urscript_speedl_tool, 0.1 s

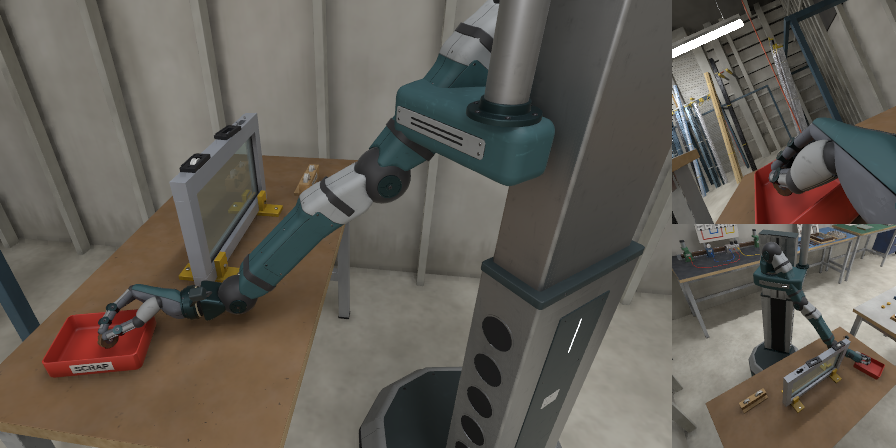R -420 564 553, -67 27 -69, -74 -26 62, 0, tips 16 39 125, 21 49 123, 4 58 126. Base. Camera 1343, -1 53 85, 100 2 0

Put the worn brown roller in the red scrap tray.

speedl(in_tool([0.000, 0.000, 0.000, 0.00, 0.00, 0.00]), a=5)
rq_move(255)
set_thumb([0.011, -0.050, 0.010])
set_index([0.002, 0.024, 0.005])
set_middle([0.000, 0.040, 0.010])
set_base([0.000, 0.000, 0.00])
